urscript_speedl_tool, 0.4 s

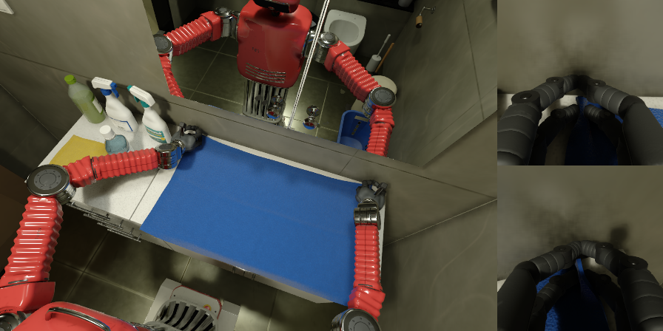R 529 888 418, 48 50 72, 83 0 -56, 0, tips 18 -3 147, 18 6 148, -18 7 148, -18 -7 147. L -183 887 656, 28 50 82, 95 0 -32, 0, tips 19 2 147, 18 -7 148, -18 -6 147, -18 11 147. Camera 922, 4 87 49, 100 -5 0

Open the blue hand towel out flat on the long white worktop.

speedl(in_tool([0.000, 0.013, 0.005, 0.00, 0.00, 0.00]), a=5) # right
rq_move(255) # right
set_thumb([0.000, -0.074, 0.039]) # right
set_index([0.000, 0.097, 0.063]) # right
set_middle([0.000, 0.094, 0.063]) # right
set_ring([0.000, -0.093, 0.061]) # right
speedl(in_tool([-0.001, -0.013, 0.002, 0.00, 0.00, 0.00]), a=5) # left
rq_move(255) # left
set_thumb([0.000, 0.077, 0.043]) # left
set_index([0.000, -0.096, 0.064]) # left
set_middle([0.000, -0.097, 0.065]) # left
set_ring([0.000, 0.087, 0.060]) # left
